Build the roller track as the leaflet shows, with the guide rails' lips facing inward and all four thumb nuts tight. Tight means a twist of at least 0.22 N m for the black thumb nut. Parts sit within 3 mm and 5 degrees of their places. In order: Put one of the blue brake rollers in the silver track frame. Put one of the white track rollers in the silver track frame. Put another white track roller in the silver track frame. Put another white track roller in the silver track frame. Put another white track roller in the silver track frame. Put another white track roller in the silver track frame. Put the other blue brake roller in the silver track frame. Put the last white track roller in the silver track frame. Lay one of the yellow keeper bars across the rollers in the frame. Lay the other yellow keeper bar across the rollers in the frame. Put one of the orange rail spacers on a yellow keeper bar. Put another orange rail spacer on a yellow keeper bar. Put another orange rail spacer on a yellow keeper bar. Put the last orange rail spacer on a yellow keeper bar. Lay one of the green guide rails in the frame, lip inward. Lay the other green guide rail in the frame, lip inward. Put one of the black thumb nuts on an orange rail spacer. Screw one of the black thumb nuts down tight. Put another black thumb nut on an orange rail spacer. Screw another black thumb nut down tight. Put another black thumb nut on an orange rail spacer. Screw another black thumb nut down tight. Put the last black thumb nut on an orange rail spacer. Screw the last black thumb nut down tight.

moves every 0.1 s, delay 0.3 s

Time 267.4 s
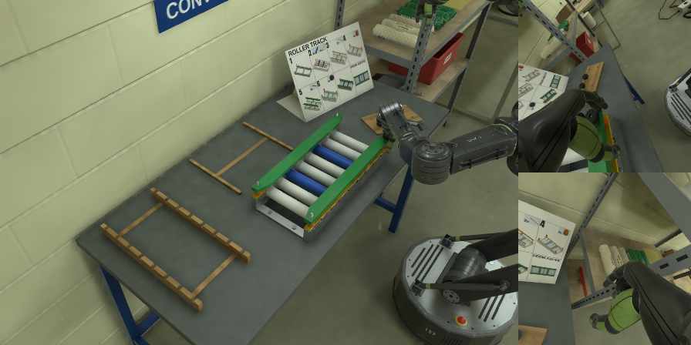C543 R659695671500600500479500598034t515513624i515581626m506544574r490540566l479539560e739665657 L618751553501600500453500412064t515493625i524412625m507414625r490460566l478461560e616690460

L505490513500465501500
L504496512500466500500
L503498512500465500500
L502499513500464500500
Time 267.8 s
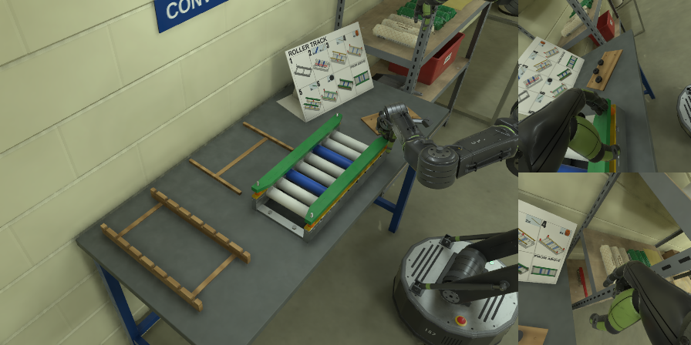C543 R659696671500600500479500598034t515513624i515581626m506544574r490540566l479539560e739665657 L617748556500600499496499400064t515493625i524413625m507415626r490460566l478461560e617686458

L502499514501463500500
L502499515501460501500
L503498517500454501500
L503500517500450500500
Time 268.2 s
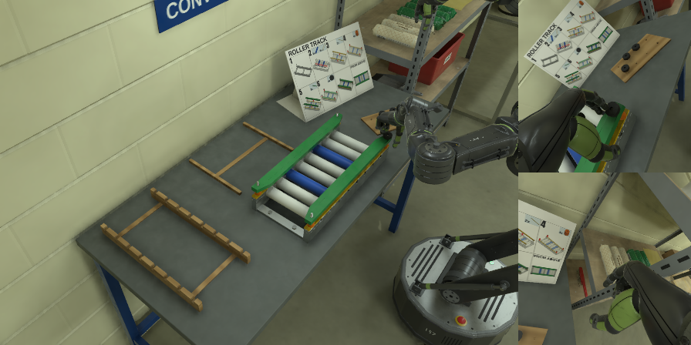C543 R659696671500600500479500598034t515513624i515581626m506544574r490540566l479539560e739665657 L618747562501600499547499412064t515493625i524413625m507414626r490460566l478461560e613688466

L503504512500449500500e493511566
L503508507499456501500e498510557
L502510502499476501500e501511531
L501509499e501507510
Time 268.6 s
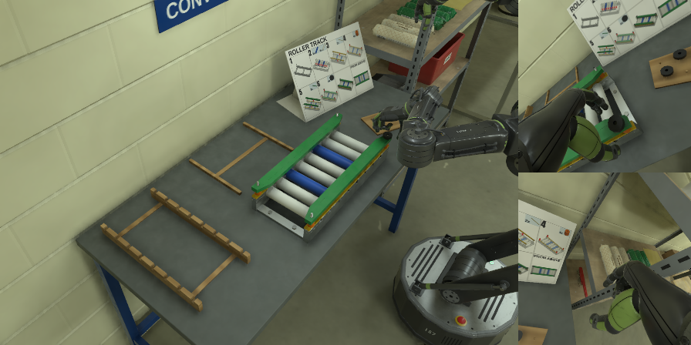C543 R659696672500600500479500598034t515513624i515581626m506544574r490540566l479539560e739665657 L619748569501600501593499464064t515493625i524413625m507414626r490460566l478461560e608692490

L500505497
hold
hold
L501500500
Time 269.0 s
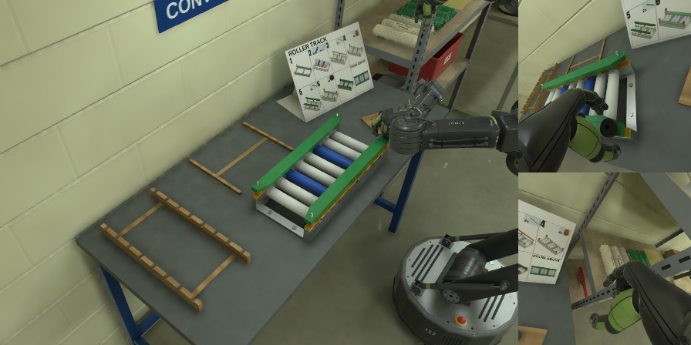C543 R659696672500600500479500598034t515513624i515581626m506544574r490540566l479539560e739665657 L619752570500600501599500485064t515493625i524413625m507414626r490460566l478461560e608695498

Lt500496500i500505500m500505500
hold
Lt500496500i500505500m500505500
Lt500496500i500505500m500506500
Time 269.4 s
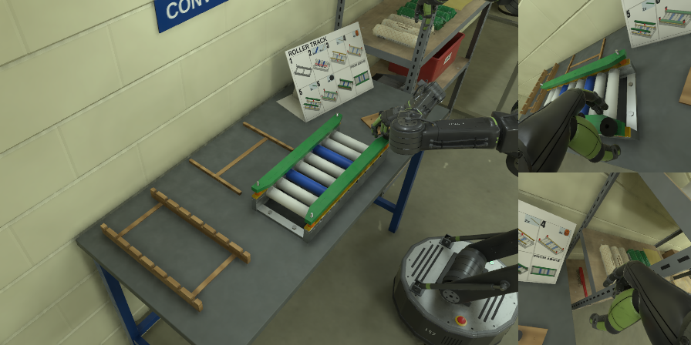C543 R659696672500600500479500598034t515513624i515581626m506544574r490540566l479539560e739665657 L619752569500600500599500485062t515492625i524415625m507415626r490460566l478461560e608695498

Lt500496500i500505500m500506500
Lt500496500i500505500m500506500
Lt500496500i500505500m500506500
Lt500496500i500505500m500506500
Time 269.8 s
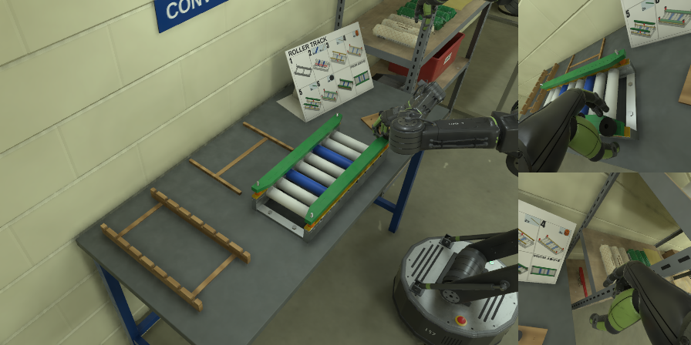C543 R659696672500600500479500598034t515513624i515581626m506544574r490540566l479539560e739665657 L619752569500600500599500485049t515486625i524422625m507423626r490460566l478461560e608695498

Lt500496500i500505500m500506500
Lt500495500i500505500m500506500
Lt500495500i500505500m500506500
Lt500495500i500505500m500506500
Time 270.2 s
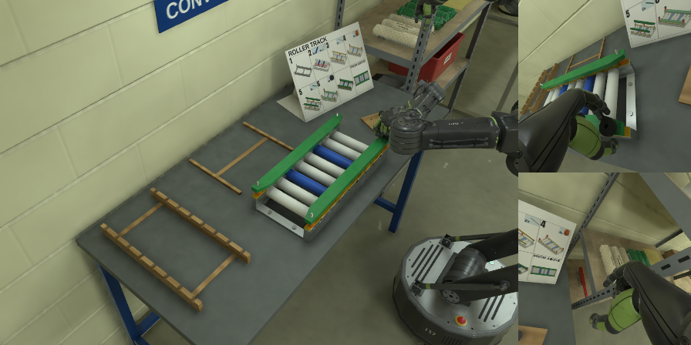C543 R659696672500600500479500598034t515513624i515581626m506544574r490540566l479539560e739665657 L619752569500600500599500484039t515482625i524427625m507430626r490460566l478461560e608695498

Lt500494500i500505500m500501499
Lt500499500i500505500
L501499499500506500500t500498499i500501500m500503499
L501499499500520500500t501489498i499504499m499508498r500500499l501500499
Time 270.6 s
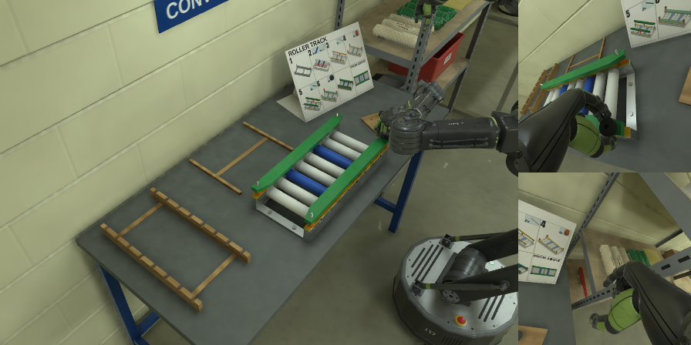C543 R659696672500600500479500598034t515513624i515581626m506544574r490540566l479539560e739665657 L619752569500600500599500485028t515477625i524434625m507434626r490460566l478461560e608695498

L502499499500535500500t502478494i498509497m499513496r500500497l501500497
L502499499500545500500t501472491i498513495m499514494e502490457
L502499499501550500500t500478493i499511496m500512495r500500497l500500497
L502499499501550499500t500476493i499513496m500513495r500500497
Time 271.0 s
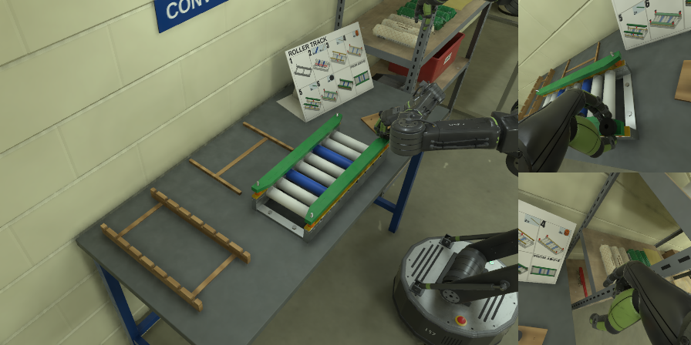C543 R659696672500600500479500598034t515513624i515581626m506544574r490540566l479539560e739665657 L619752569500600500591500458026t516476625i524434626m506435626r490460565l479461558e608694490

L502499499500548499500t500473491i498515496m500515494r500500497l500500498e505483471
L502499500500542499500t498473491r500500497l501499498
L503499500501536499500i498516495r500500497l501499498
L503498499501534499500l500499498
